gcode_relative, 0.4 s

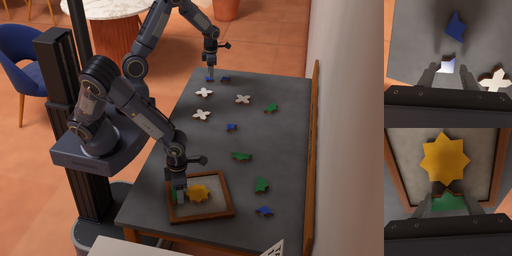R 425 -270 39, 1 0 -100, 44 -90 0, 62. L 306 546 47, 0 0 -100, 37 -93 0, 48. Base. Camera 783 -1139 1044, -26 75 -61, 95 31 -3

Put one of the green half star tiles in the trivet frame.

T1 G91 G1 X1.4 Y0.8 Z-3.7 A0.0 B0.0 C0.0 S51.0
